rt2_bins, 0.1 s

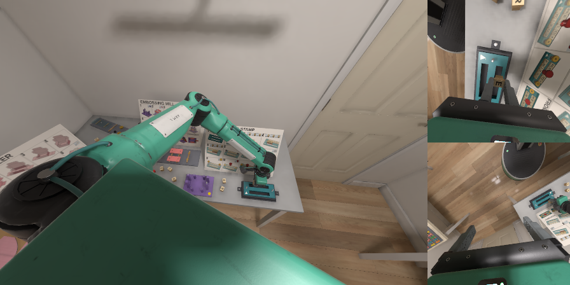R 406 -412 493, 0 0 -100, 0 100 0, 110. L 505 -14 79, 0 0 -100, 93 37 0, 23. Base. Head 29 52. Camera 122 33 821, 54 30 -78, 48 -88 0

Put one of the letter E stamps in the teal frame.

0 128 128 128 128 128 128 0 128 128 127 128 128 128 254 128 128 128 128 128
